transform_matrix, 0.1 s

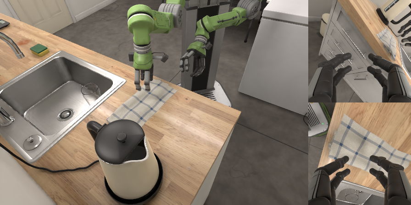R 522 -468 985, 4 -7 -100, 96 -29 6, 49, tips 18 -33 147, 18 32 146, -18 33 146, -18 -33 147. L 392 -242 893, 69 -50 -52, -9 -78 62, 39, tips 18 28 147, 18 -28 147, -18 -28 147, -18 28 147. Camera 1114 -477 1511, -67 4 -74, 15 98 -9
right matrix: 0.289 0.957 0.038 0.522 0.956 -0.286 -0.066 -0.468 -0.053 0.056 -0.997 0.985; gripper: 0.049; thumb: 0.018 -0.033 0.147; index: 0.018 0.032 0.146; middle: -0.018 0.033 0.146; ring: -0.018 -0.033 0.147
left matrix: 0.714 -0.094 0.694 0.392 0.378 -0.782 -0.495 -0.242 0.589 0.616 -0.523 0.893; gripper: 0.039; thumb: 0.018 0.028 0.147; index: 0.018 -0.028 0.147; middle: -0.018 -0.028 0.147; ring: -0.018 0.028 0.147

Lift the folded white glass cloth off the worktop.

right matrix: 0.435 0.900 0.018 0.513 0.900 -0.434 -0.046 -0.448 -0.034 0.036 -0.999 0.982; gripper: 0.050; index: 0.018 0.033 0.146; ring: -0.018 -0.033 0.146
left matrix: 0.731 0.028 0.682 0.397 0.493 -0.713 -0.498 -0.232 0.472 0.700 -0.535 0.881; gripper: 0.040
